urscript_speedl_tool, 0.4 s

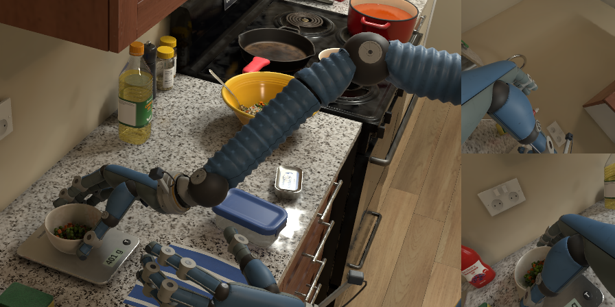R -241 1049 1288, -72 62 -31, -42 -4 90, 129, tips 27 -8 199, 37 149 200, 7 145 200, -22 144 194. L 15 879 1040, -62 -15 77, 73 22 64, 154, tips 26 17 196, 37 -167 199, 7 -168 200, -22 -169 194. Camera 1121, 5 55 84, 100 -9 0

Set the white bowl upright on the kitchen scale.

speedl(in_tool([-0.028, -0.001, -0.146, 0.00, 0.00, 0.00]), a=5) # right
rq_move(0) # right
set_thumb([0.000, -0.019, -0.007]) # right
set_index([0.000, 0.028, -0.002]) # right
set_middle([0.000, 0.034, 0.000]) # right
set_ring([0.000, 0.042, 0.001]) # right
speedl(in_tool([-0.001, 0.000, 0.001, 0.00, 0.00, 0.00]), a=5) # left
rq_move(0) # left
set_thumb([0.000, 0.000, 0.000]) # left
set_index([0.000, 0.000, 0.000]) # left
set_middle([0.000, 0.000, 0.000]) # left
set_ring([0.000, 0.000, 0.000]) # left
